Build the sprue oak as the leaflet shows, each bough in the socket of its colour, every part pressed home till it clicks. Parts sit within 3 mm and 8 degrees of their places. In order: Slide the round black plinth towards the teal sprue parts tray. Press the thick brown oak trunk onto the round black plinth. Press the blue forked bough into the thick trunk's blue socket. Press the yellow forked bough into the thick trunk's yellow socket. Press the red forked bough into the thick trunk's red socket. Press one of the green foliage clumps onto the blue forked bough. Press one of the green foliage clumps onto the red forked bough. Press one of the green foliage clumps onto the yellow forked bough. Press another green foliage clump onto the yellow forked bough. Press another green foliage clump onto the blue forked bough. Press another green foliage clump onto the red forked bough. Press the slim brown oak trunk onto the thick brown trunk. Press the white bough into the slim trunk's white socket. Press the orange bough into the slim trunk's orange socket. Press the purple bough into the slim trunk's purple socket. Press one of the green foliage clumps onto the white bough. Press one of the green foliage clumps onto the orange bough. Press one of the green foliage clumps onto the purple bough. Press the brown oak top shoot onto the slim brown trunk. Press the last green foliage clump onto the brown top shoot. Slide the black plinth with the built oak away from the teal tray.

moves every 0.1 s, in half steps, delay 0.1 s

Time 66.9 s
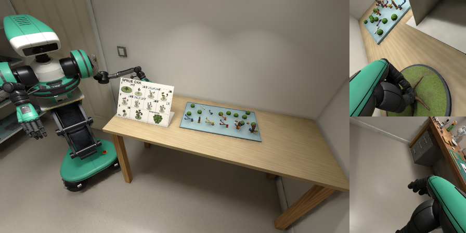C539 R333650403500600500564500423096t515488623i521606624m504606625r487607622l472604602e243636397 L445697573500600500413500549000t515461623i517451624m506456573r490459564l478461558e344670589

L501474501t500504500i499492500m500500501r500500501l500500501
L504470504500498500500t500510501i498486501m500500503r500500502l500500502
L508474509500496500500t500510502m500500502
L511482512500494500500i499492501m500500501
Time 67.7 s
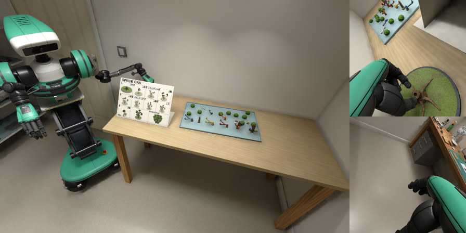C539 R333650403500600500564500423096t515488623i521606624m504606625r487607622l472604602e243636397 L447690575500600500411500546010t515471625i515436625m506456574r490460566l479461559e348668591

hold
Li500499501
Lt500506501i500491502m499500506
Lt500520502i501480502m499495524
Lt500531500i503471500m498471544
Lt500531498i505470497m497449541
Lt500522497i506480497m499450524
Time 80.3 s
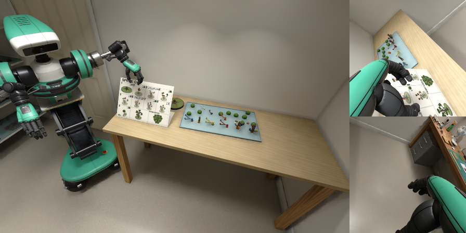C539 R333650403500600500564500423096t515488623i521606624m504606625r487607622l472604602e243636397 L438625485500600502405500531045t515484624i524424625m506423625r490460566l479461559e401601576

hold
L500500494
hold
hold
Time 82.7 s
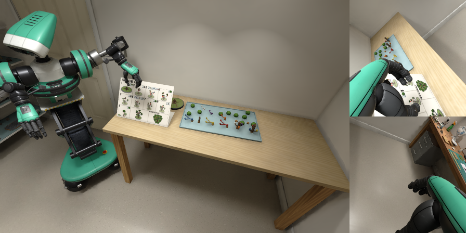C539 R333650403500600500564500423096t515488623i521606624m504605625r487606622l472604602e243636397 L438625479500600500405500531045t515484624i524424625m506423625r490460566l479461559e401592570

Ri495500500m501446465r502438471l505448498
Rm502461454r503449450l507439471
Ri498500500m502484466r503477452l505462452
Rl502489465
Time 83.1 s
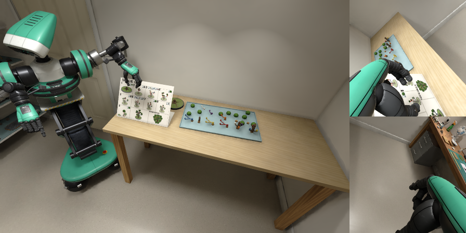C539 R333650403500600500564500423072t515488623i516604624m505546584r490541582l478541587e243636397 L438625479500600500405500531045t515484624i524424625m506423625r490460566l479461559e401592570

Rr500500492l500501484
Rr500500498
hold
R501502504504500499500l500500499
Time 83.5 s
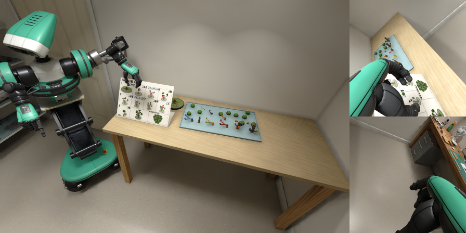C539 R333650403500600500564500423071t515488623i515606624m506543575r490540566l479539561e243636397 L438625479500600500405500531045t515484624i524424625m506423625r490460566l479461559e401592570

R503504510509500496500
R507508517516502492500
R507510525524504488500
R509510533533506483500
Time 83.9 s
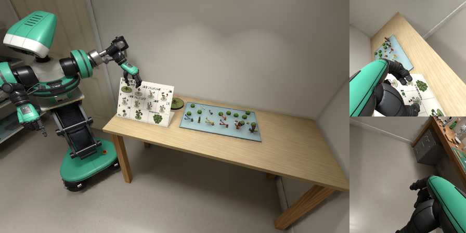C539 R334651406504600508563504423071t515488623i515606624m506543575r490540566l478539560e241638398 L438625479500600500405500531045t515484624i524424625m506423625r490460566l479461559e401592570

R511508543541506481500e477510508
R513504548548508479500e474510511
R514498554558512476500e471514514
R513488559566516476500e467516515
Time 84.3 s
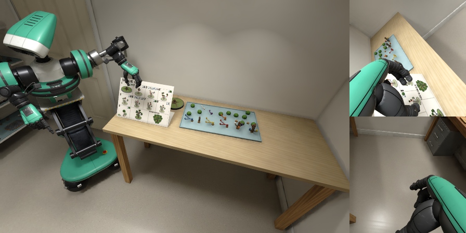C539 R337652416518591537561519423071t515488623i515606624m506543575r490540566l478539560e236641400 L438625479500600500405500531045t515484624i524424625m506423625r490460566l479461559e401592571

R512478561574520476500e465516517
R509464558583524476500e460514521
R509450551591528478500e456512522
R507436542598532480500e457510524 L500500500
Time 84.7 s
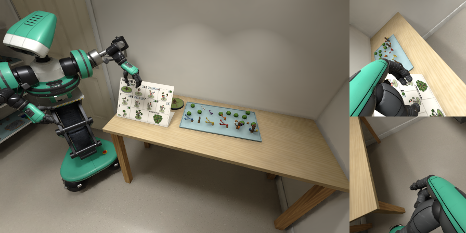C539 R340646429540556573555549432071t515488623i515606624m506543575r490540566l478539560e229644404 L438625479500600500405500531045t515484624i524424625m506423625r490460566l479461559e401592570

R505422528607536482500e455508526
R503412510614538486500e451504527
R501406487622538491500e453498527
R497404464628540493500e454494529
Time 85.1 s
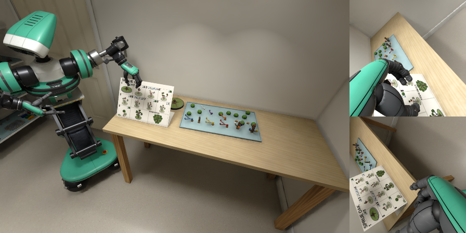C539 R342627434563490577549582471071t515488623i515606624m506543575r490540566l478539560e219644409 L438626479500600500405500531045t515484624i524424625m506423625r490460566l479461559e401592570

R494410437633540496500e454490529
R490424416638540497500e456488528
R488438391644540497500e459480525
R483460372650540498500e464478522
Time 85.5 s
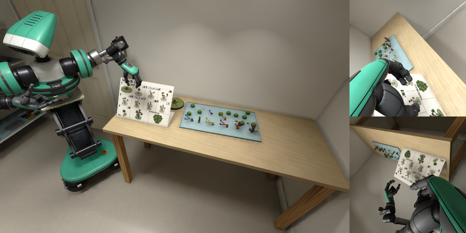C539 R341608418577439518551577537071t515488623i515606624m506543575r490540566l478539560e210640415 L438625479500600500405500531045t515484624i524424625m506423625r490460566l479461559e401592570

R476484353654544495500
R465508342652548489500
R449526340646552482500
R435542348637556476500
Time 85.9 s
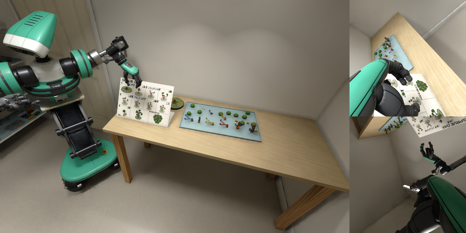C539 R335606385567463436572510569071t515488623i515606624m506543575r490540566l478539560e204635418 L438625479500600500405500531045t515484624i524424625m506423625r490460566l479461559e401592570

R422556359627562471500e487492512
R407564374617566465500e489496511
R394566389607570459500e488496511
R387570410597572458500e488498511
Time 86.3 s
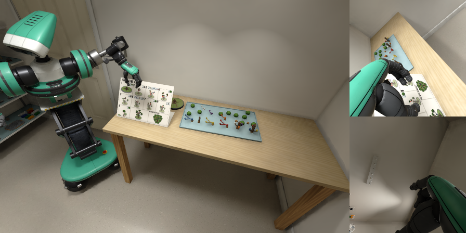C539 R321618359535519408586456524071t515488623i515606624m506543575r490540566l478539560e202634420 L438625479500600500405500531045t515484624i524424625m506423625r490460566l479461559e401592570

R385570431588574456500e489496511
R383572450580576458500e490494509
R384566468572576460500e490490509
R389562486565576462500e493488506
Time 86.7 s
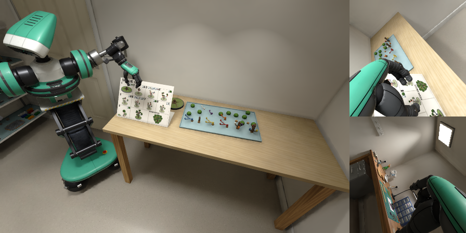C539 R297635344506568427563440450071t515488623i515606624m506543575r490540566l478539560e200634422 L438625479500600500405500531045t515484624i524424625m506423625r490460566l479461559e401592570

R397558500557576466500e495490503
R404552513550574470500e495490503
R411544522543570476500e495486503
R418536528538566480500e495488503
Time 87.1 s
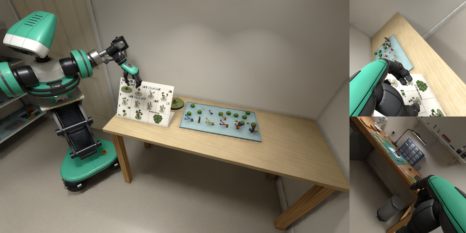C539 R273649346498594465504465407071t515488623i515606624m506543575r490540566l478539560e198633425 L438625479500600500405500531045t515484624i524424625m506423625r490460566l479461559e401592570

R428530531533560485500e495492503
R434524532528556488500e495488503
R442516532525550491500e498486501
R452512529521544494500e496492501
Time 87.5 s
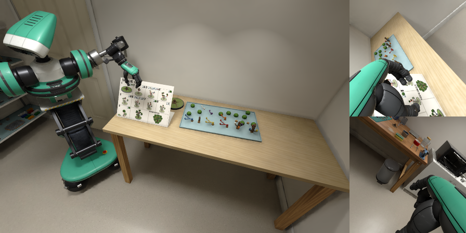C539 R260655352499599485467485407071t515488623i515606624m506543575r490540566l478539560e197632426 L438625479500600500405500531045t515484624i524424625m506423625r490460566l479461559e401592570

R462508527516536498500e501494498
R469506523512530499500e498494501
R476504519510524499500
R483502513508516500500
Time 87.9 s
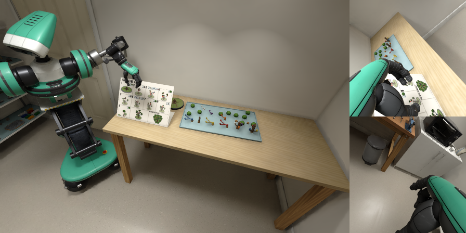C539 R251657358500600496443497418071t515488623i515606624m506543575r490540566l478539560e196631426 L438625479500600500405500531045t515484624i524424625m506423625r490460566l479461559e401592570

R491498506504508501500
R497500503
R498500501500502500500
hold
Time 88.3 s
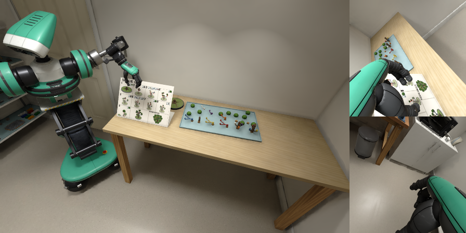C539 R249658360500600500437500422071t515488623i515606624m506543575r490540566l478539560e196631426 L438625479500600500405500531045t515484624i524424625m506423625r490460566l479461559e401592570

hold
hold
B501498502
B502495506
B504492511
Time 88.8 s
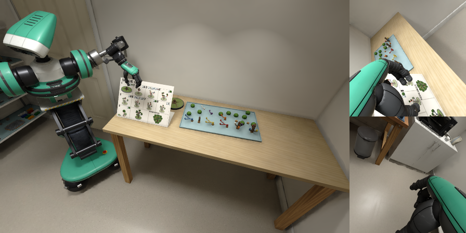C539 R249657360500600500437500423071t515488623i515606624m506543575r490540566l478539560e196631426 L438625479500600500405500531045t515484624i524424625m506423625r490460566l479461559e401592570

R500502498 B506489516
B509486520
B510482524
B512479528
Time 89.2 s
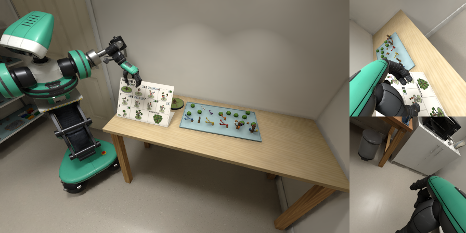C539 R254657354500600500440500420071t515488623i515606624m506543575r490540566l478539560e198631417 L437625481500600500404500527045t515484624i524424625m506423625r490460566l479461559e397592570

B513476533
B515473537
B517470541
B520467545
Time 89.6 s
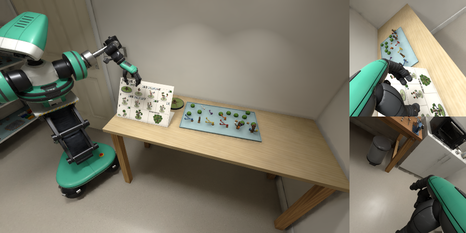C539 R266657339500600500449500414071t515488623i515606624m506543575r490540566l478539560e205631393 L435625484500600500401500517045t515484624i524424625m506423625r490460566l479461559e384592569

B521465550
B523462553
B524459557
B526457560
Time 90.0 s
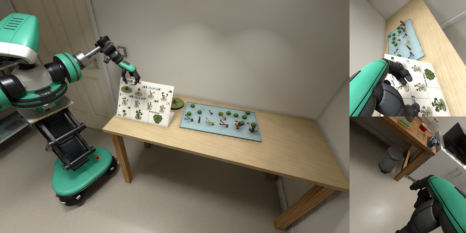C539 R283658323500600500460500409071t515488623i515606624m506543575r490540566l478539560e215631372 L433625488500600500400500505045t515484624i524424625m506423625r490460566l479461559e373592566

B527455564
B529452566
B531450570
B532448573
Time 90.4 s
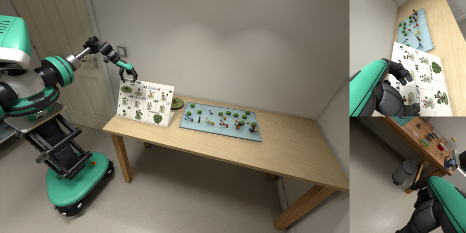C539 R314657302500600500479500402071t515488623i515606624m506543575r490540566l478539560e241631332 L427625494500600500401500484045t515484624i524424625m506423625r490460566l479461559e351592557

B533446576
B534445578
B536443580
B537442582
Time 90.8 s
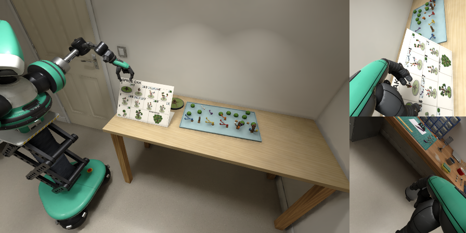C539 R347658288500600500498500400071t515488623i515606624m506543575r490540566l478539560e265631307 L421625498500600500406500466045t515484624i524424625m506423625r490460566l479461559e336592548

B538440584
B539439586
B539438588
B540437590
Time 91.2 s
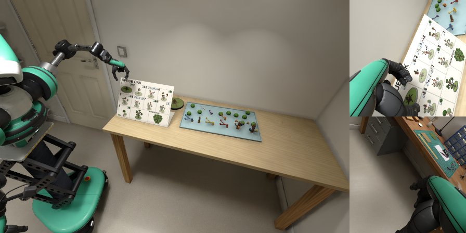C539 R391658280500600500522500402071t515488623i515606624m506543575r490540566l478539560e307631279 L413625502500600500417500444045t515484624i524424625m506423625r490460566l479461559e319592530

B541436591
B542436591
B542436591
B542435592
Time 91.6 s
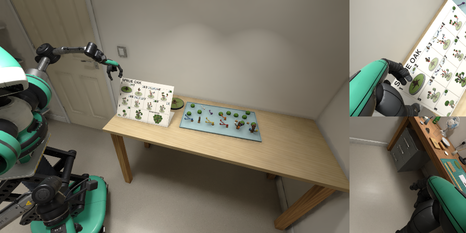C539 R439658283500600500546500411071t515488623i515606624m506543575r490540566l478539560e358631261 L403625504500600501434500425045t515484624i524424625m506423625r490460566l479461559e305592506

B542434593
B542435593
B541435593
B541435592
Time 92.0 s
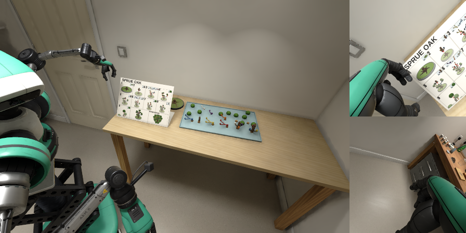C539 R491658302500600500570500429071t515488623i515606624m506543575r490540566l478539560e427631258 L392625502500600501459500409045t515484624i524424625m506423625r490460566l479461559e297592472

B541435592
B542436591
B541437590
B540438588
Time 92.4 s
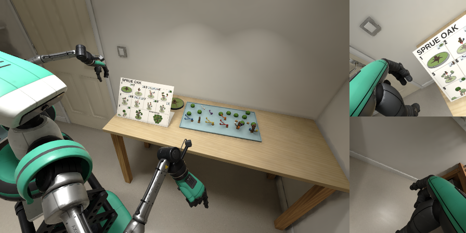C539 R526658327500600500585500447071t515488623i515606624m506543575r490540566l478539560e467631267 L384625499500600500481500402045t515484624i524424625m506423625r490460566l479461559e298592452

B539439587
B538440585
B537441584
B536442582
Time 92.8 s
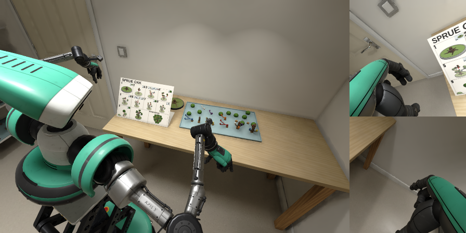C539 R557658362500600500595500469071t515488623i515606624m506543575r490540566l478539560e514631289 L377625494500600500506500400045t515484624i524424625m506423625r490460566l479461559e305592427

B535443579
B534445576
B533448574
B531450571
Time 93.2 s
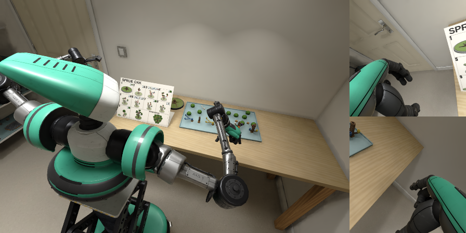C539 R576658400500600500600500492071t515488623i515606624m506543575r490540566l478539560e552631319 L371625487499600500528500404045t515484624i524424625m506423625r490460566l479461559e316592406

B530452568
B528453565
B527456562
B525458558
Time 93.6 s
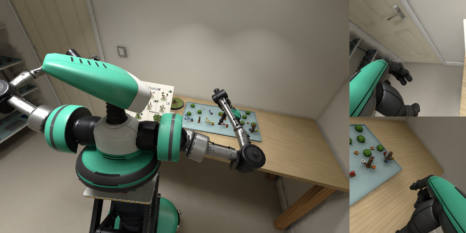C539 R586658440500600500599500514071t515488623i515606624m506543575r490540566l478539560e582631359 L367625480500600500549500413045t515484624i524424625m506423625r490460566l479461559e333592387

B524461555
B521463551
B520466547
B518469543
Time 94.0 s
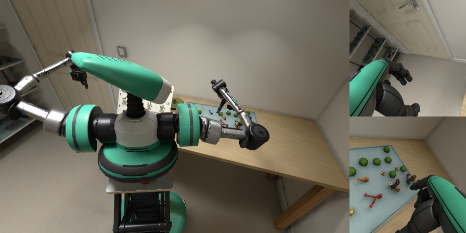C539 R588658469500600500596500529071t515488623i515606624m506543575r490540566l478539560e596631387 L365626475500600500561500421045t515484624i524424625m506423625r490460566l479461559e346592377

B516472539
B514474535
B513477531
B511481526
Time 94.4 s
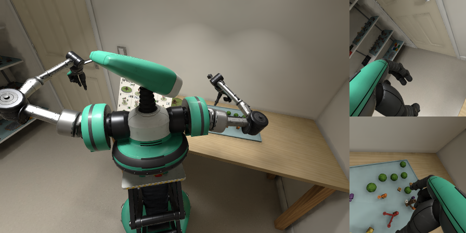C539 R587658489500600500592500539071t515488623i515606624m506543575r490540566l478539560e603631408 L364625471500600500570500428045t515484624i524424625m506423625r490460566l479461559e355592372

B509484522
B507487517
B505491513
B503494508
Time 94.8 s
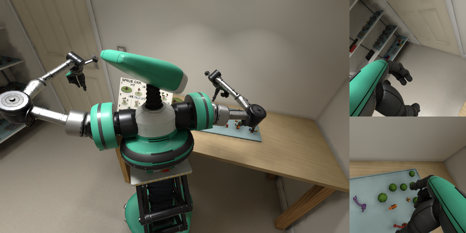C539 R585658500500600500590500544071t515488623i515606624m506543575r490540566l478539560e606631418 L364625469499600500574500433045t515484624i524424625m506423625r490460566l479461559e360592370

B502497504
hold
hold
hold
